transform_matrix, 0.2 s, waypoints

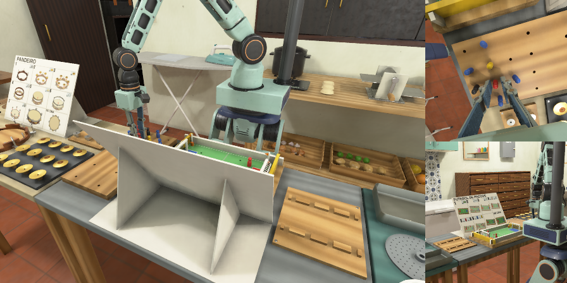R 367 -305 864, 0 1 -100, 100 -1 0, 26. Base. Camera 960 274 1296, -79 -36 -50, -42 91 1
matrix: 0.007 1.000 0.003 0.367 1.000 -0.007 0.007 -0.305 0.007 0.003 -1.000 0.864; gripper: 0.026
base: 0.000 0.000 0.000

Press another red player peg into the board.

matrix: 0.007 1.000 0.002 0.367 1.000 -0.007 0.005 -0.305 0.005 0.002 -1.000 0.864
